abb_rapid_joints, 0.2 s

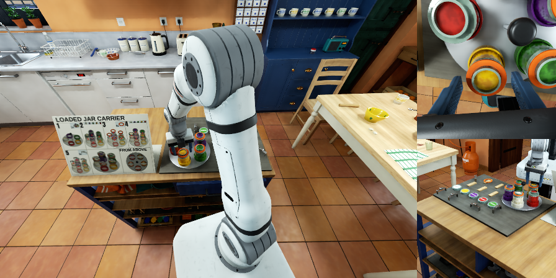R joints -15 18 122 0 40 16, 471 114 111, 0 0 -100, -2 -100 0, 66. Torso joints 555. Camera 0 127 686, 65 -20 -73, -29 -96 0
MoveAbsJ [-15.4,17.9,122.1,0.2,39.9,16.4], vmax, fine, tool0;
g_MoveTo 66.2;
Set_torso [555.0];

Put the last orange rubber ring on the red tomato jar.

MoveAbsJ [-13.2,15.2,122.6,0.3,42.2,14.1], vmax, fine, tool0;
g_MoveTo 72.2;
